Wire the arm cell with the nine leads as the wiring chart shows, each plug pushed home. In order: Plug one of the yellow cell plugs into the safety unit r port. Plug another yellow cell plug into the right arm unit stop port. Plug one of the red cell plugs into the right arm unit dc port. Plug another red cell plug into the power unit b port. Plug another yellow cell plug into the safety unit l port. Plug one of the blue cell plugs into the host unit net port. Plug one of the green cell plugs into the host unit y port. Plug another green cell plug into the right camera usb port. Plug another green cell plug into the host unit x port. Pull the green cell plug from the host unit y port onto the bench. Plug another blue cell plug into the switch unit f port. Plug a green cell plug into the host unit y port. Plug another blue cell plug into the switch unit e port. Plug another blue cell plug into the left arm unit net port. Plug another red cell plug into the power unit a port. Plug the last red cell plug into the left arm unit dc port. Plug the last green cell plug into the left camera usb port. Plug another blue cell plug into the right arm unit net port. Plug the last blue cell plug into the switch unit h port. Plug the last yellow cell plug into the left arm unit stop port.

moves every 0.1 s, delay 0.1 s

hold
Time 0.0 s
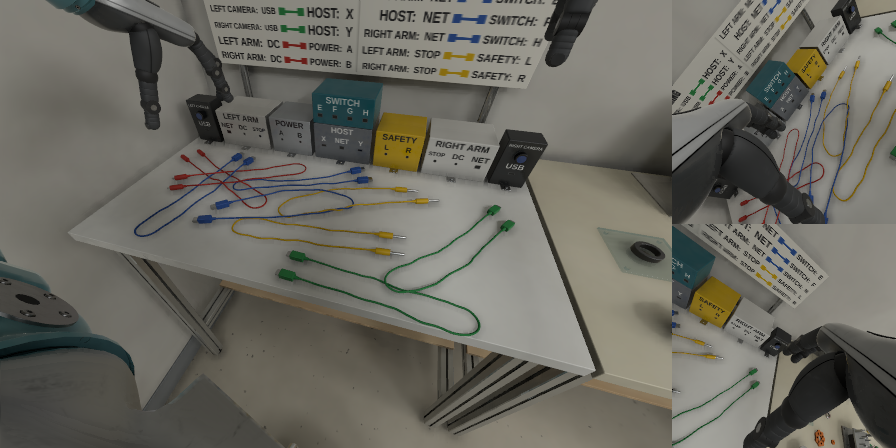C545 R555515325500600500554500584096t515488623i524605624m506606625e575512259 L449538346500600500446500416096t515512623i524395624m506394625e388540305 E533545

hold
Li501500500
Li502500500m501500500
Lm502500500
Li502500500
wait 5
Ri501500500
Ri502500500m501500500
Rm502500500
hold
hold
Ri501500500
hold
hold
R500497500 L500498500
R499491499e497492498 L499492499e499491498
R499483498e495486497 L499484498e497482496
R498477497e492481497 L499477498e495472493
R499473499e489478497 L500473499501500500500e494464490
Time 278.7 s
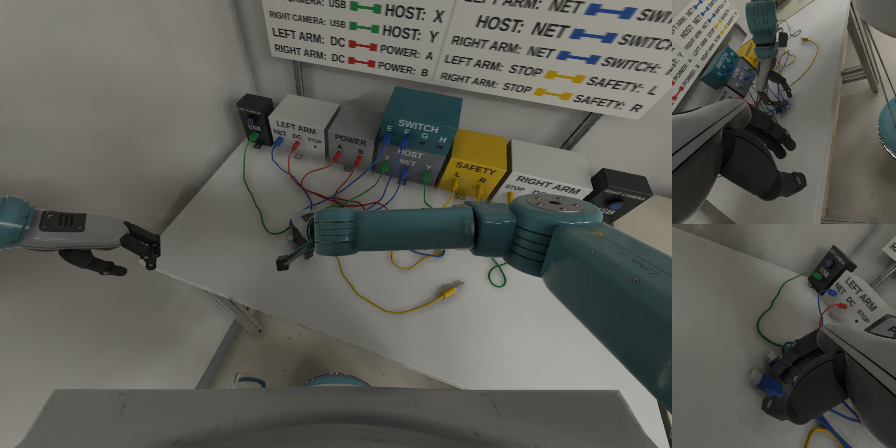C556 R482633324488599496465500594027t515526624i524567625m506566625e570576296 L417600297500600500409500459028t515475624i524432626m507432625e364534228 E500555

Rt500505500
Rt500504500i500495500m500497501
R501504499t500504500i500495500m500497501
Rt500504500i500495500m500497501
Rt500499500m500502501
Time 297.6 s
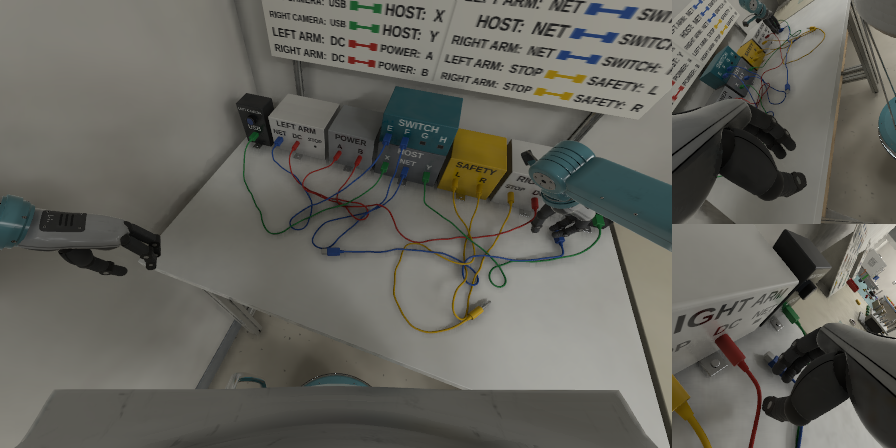C556 R623629333500600500599500488028t515525624i524568625m507568626e620564269 L417600297500600500409500459028t515475624i524432626m507432625e364534228 E500555

hold
R500500501
hold
R504501500
R513503499
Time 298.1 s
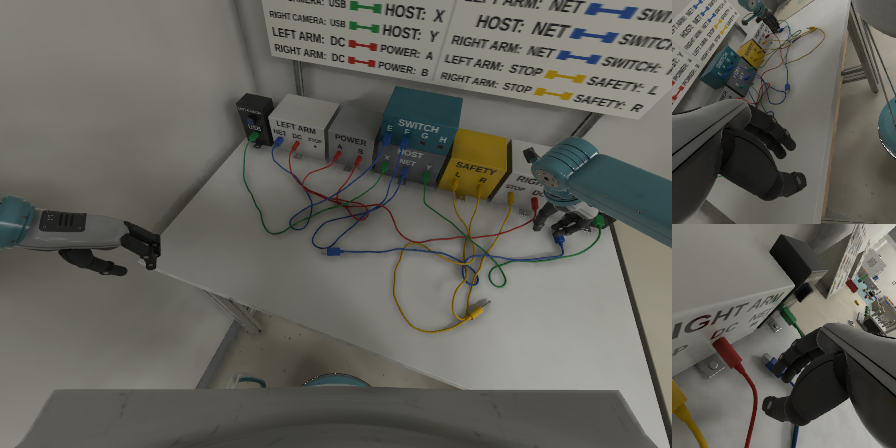C556 R623628333500600500599500488028t515525624i524568625m507568626e620563269 L417600297500600500409500459028t515475624i524432626m507432625e364534228 E500555

R519505499
R515505499
R508505499
R502505499
R501505500
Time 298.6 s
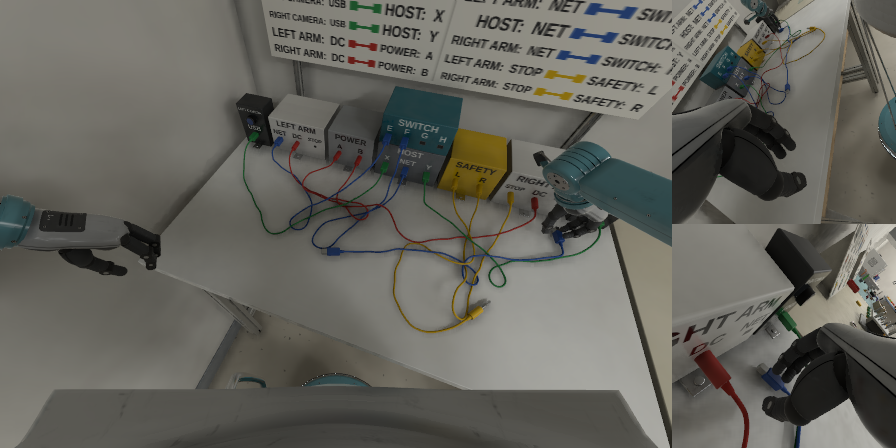C556 R629630333500600500599500488028t515525624i524568625m507568626e621563267 L417600297500600500409500459028t515475624i524432626m507432625e364534228 E500555

R504502500
R507501499
R509501499
R508502499
R507502500
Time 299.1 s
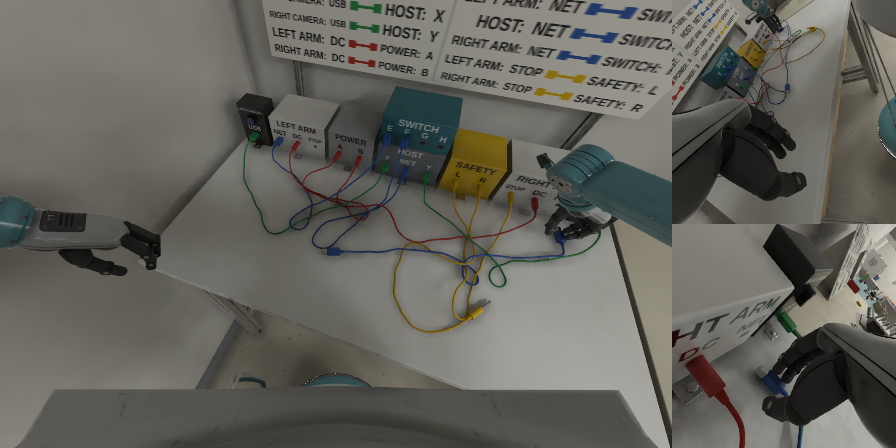C556 R632631332500600500599500488028t515525624i524568625m507568625e622563267 L417600297500600500409500459028t515475624i524432626m507432625e364534228 E500555

R506502500m500501500
R505501499
R503501499
R502500500
hold
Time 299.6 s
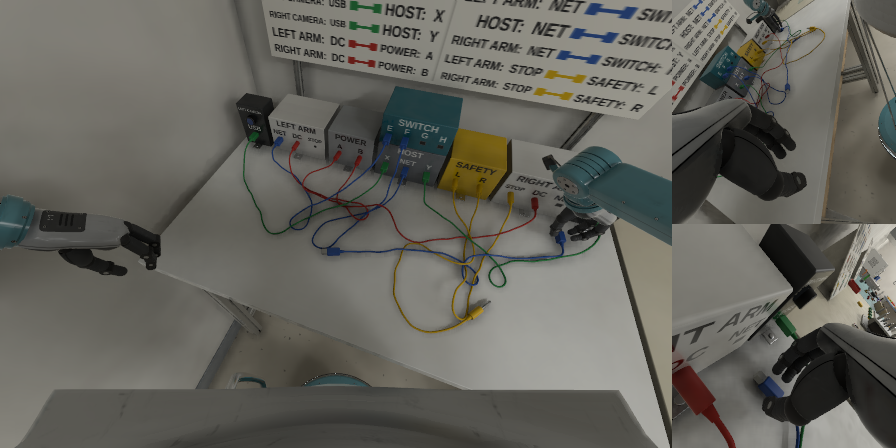C556 R634632332500600500599500488028t515525624i524568625m507569625e622563266 L417600297500600500409500459028t515475624i524432626m507432625e364534228 E500555

hold
hold
R498502495507508498500m500499500
R497504492512514497500t501504499i500498499m500497499
R498507493509511498500t500501500i500499500m500498500
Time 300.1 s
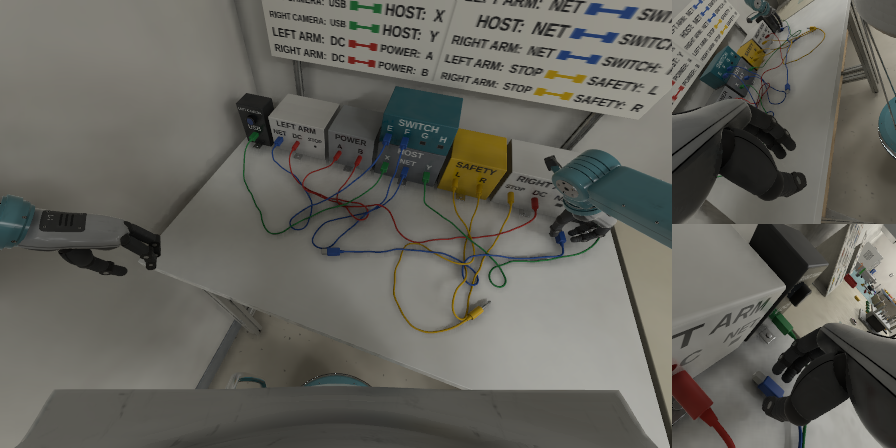C556 R634632331503600509598499478027t515526624i524568625m507568625e623564264 L417600297500600500409500459028t515475624i524432626m507432625e364534228 E500555

R499508497t501503500i500498500m500498500
R499506500t501509498i499495499m500496498
R500502500500500500500t500502500i500497500m500496500
Rt500501501i500497501m500496501
R500500500t499499502i500498501
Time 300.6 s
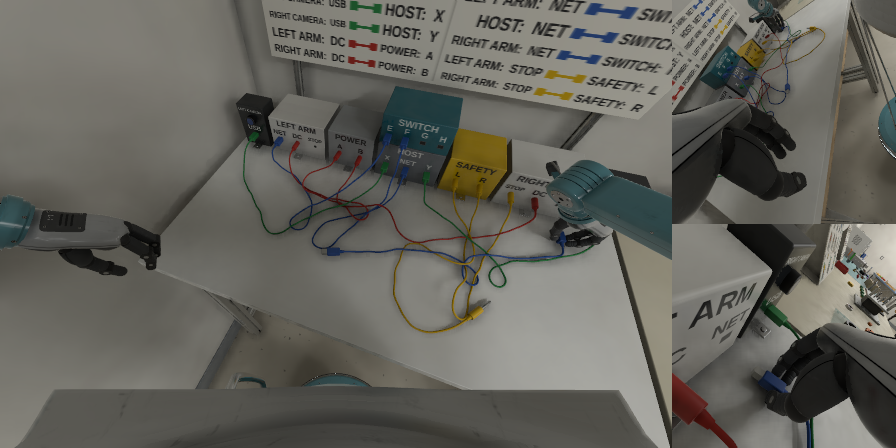C556 R634634330504599512597500474017t516532623i524564625m507563624e623565263 L417600297500600500409500459028t515475624i524432626m507432625e364534228 E500555

Rt500502501i500496500m500496500
Rt500504500i500494500m500495500
Rt500505500i500495500m500495500
Rt500501500i500495500m500498500
Rt501508498i499497499m499498499
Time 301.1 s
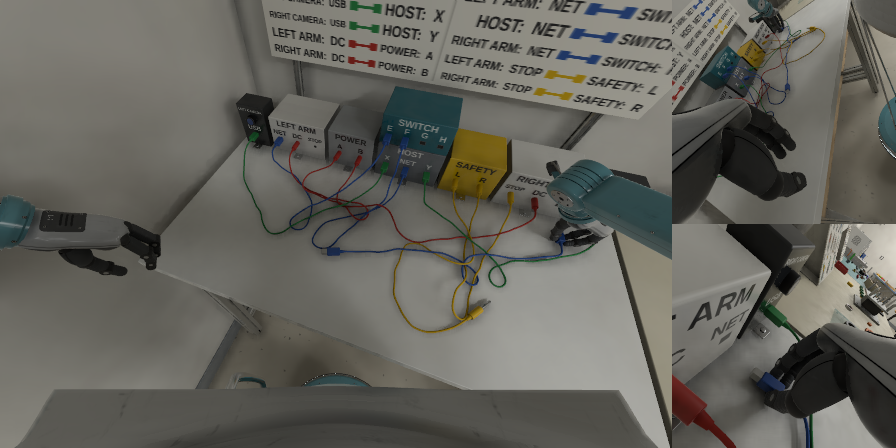C556 R634634330504599512597499474012t515532625i524559626m507558625e623565264 L417600297500600500409500459028t515475624i524432626m507432625e364534228 E500555

Rt502517494i498493497m499494497
Rt503526489i498490495m499490494
Rt503524490i498489495m499489495
Ri498487495m499488495
Rt502523491
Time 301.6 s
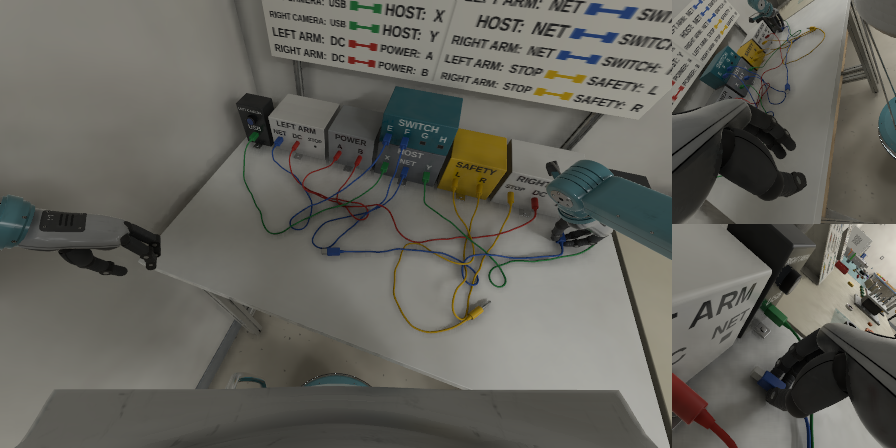C556 R634634330504599512597500474008t516535624i524559625m506558625e623565263 L417600297500600500409500459028t515475624i524432626m507432625e364534228 E500555

hold
hold
hold
R500492499 L511500506499495502500
R499483498500499500500t501520492i498489496m500490495e506489497 L523500513497490505500
R498473497501496500500t501516495i498491497m500492496 L535500520495485508500
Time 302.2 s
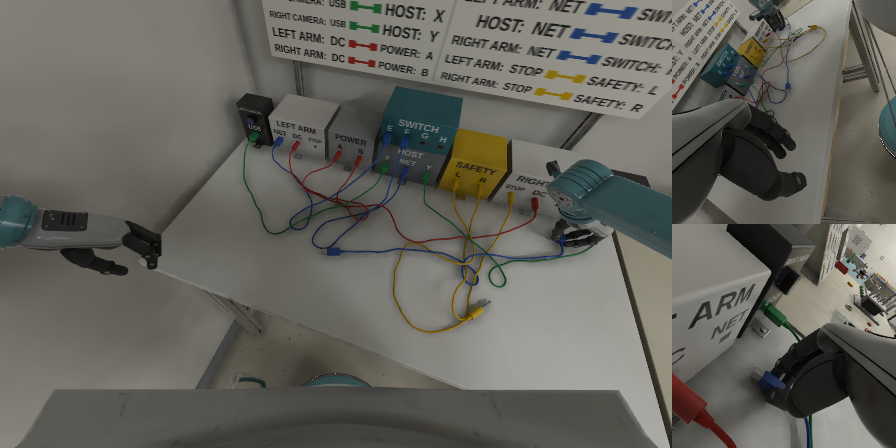C556 R634632330503599512597500474008t515535624i524558625m505558625e624563263 L420600299498600498411497454028t515475624i524432626m507432625e364536233 E500555

R495467496501491500500 L541500525494480509500
R488465495501487500500m500492496 L546500525492475510500
R480465496501483500500t501519493i499490496m500491496 L547500522490471511500
R470473498501480500500t501522492i498489496m500490496 L545499518489470511500
R463482499501479500500t502524490i498488495m500489494 L542499514488471509500e542515566
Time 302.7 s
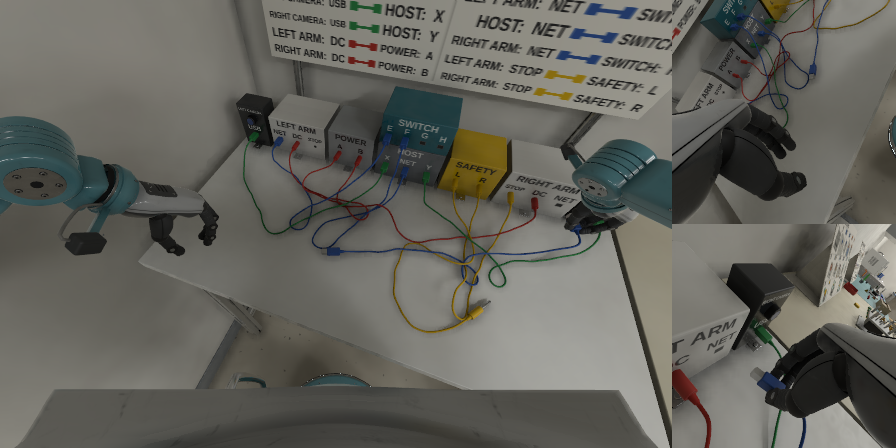C556 R628616328501599514600500493009t515534624i523558625m506558625e629555257 L440601309485597482435476428028t515475624i524432626m507432625e371550260 E500555

R460491499501478500500 L540501511487471508500
R460497500502478501500 L538502510486471506500
R461500501502478501500 L536502512485471504500
R463500501501478501500 L533503514485471503500
R463500501501478501500 L533504514485472501500
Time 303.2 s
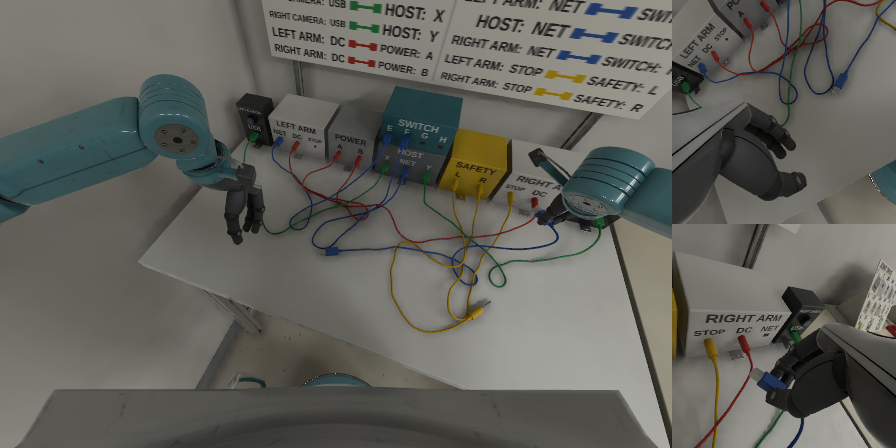C556 R608611328495598517594499533008t515535624i524558625m507558625e630554254 L461600315491586450484450415028t515475624i524432626m507432625e395556289 E500555

R463500501501477502500e499499502 L533505514485472499500
R463501501501477502500e500499502 L532505514485471498500
R464500501502478502500e499501502 L531507514485471496500
R463500501502478502500e498503503 L531508514486472494500
R463500502501478502500 L532508514487472493500
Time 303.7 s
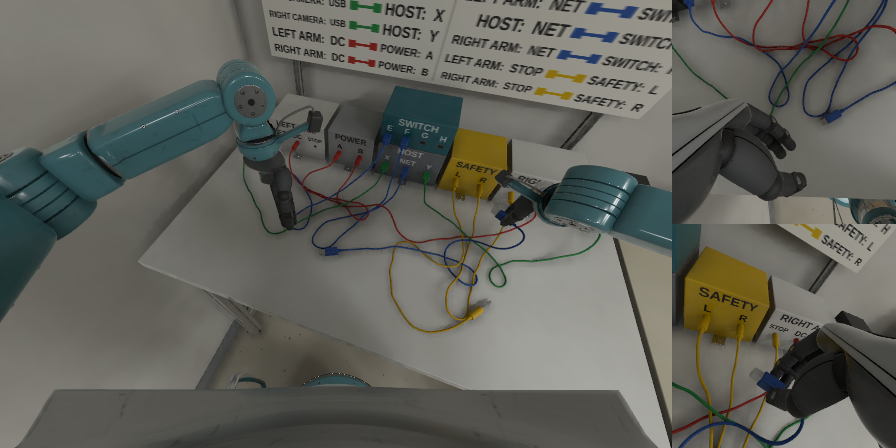C556 R588611328487598515573499568008t515535624i524558625m507558625e630555255 L480602321525568431524427436028t515475624i524432626m507432625e413560298 E500555

R461501502501478502500 L533509513488472491500
R460501502501478502500 L533510513489471490500
R458500501501478502500 L533511513490471489500
R457499502500478502500 L535511512491471488500
R457500503500479502500 L538512513492471487500e509520492
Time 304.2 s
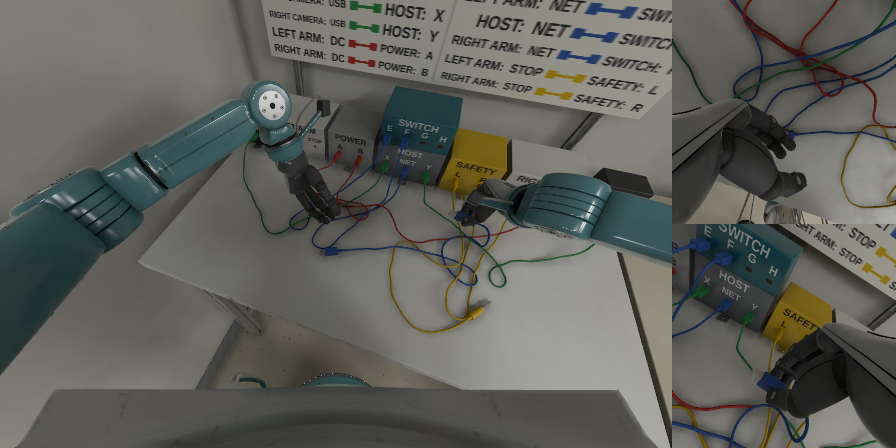C556 R566611329479597510540499592008t515535624i524557625m507558625e627558260 L499606329569545443535411472028t515475624i524432626m507432625e423568298 E500555

R458501506501482502500 L541513514494472486500e511520491
R463503511500486502500 L542513514496474486500e514521491
R472504516500490501500 L540512513497477488500
R486505518 L534509510498483491500
R497505516500498500500 L526506508500488494500
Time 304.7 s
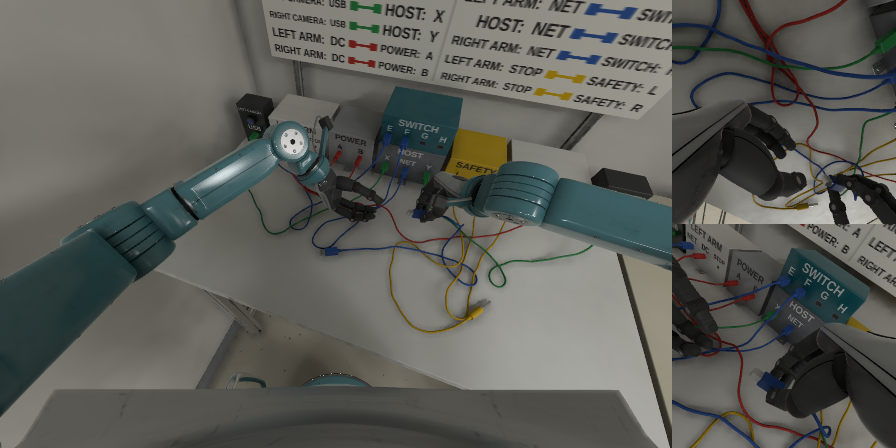C556 R546613334475597503510500599008t515535624i524557625m507558625e619564271 L522612337596520479519402497028t515475624i524432626m507432625e430579294 E500555

R502503510e499497504 L515503504501493497500
hold
hold
hold
hold
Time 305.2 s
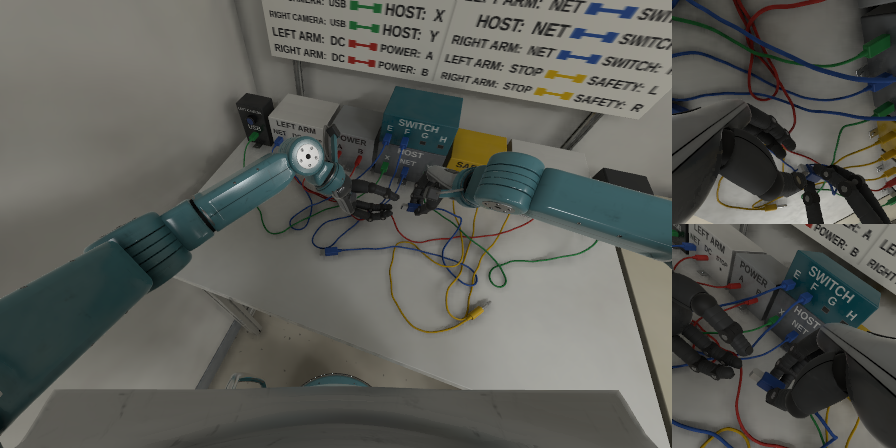C556 R545614338475597502508500600008t515535624i524557625m507558625e617564273 L529613340599514490514401499028t515475624i524432626m507432625e434582292 E500555

Rt504523491m498488494 L507501498501498500500
L514502496502495499500
L519503496
L518503497
L515502499
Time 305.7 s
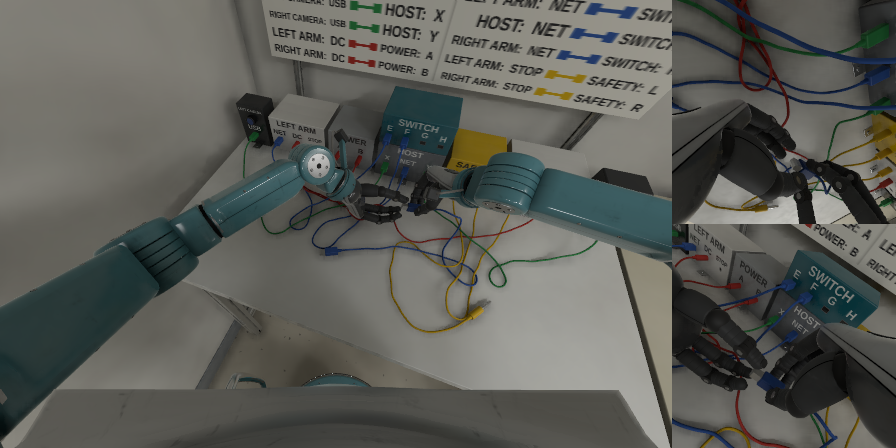C556 R545614338475597502509500600008t515534624i524558625m506558625e617564273 L535614339599513495513401498028t515475624i524432626m507432625e436583292 E500555

L511501499t500496500i500504500m500502500
L506500500t500494500i500507500m500505500
hold
L500500500t500495500i500507499m500505500
Lt500496500i500507500m500505500
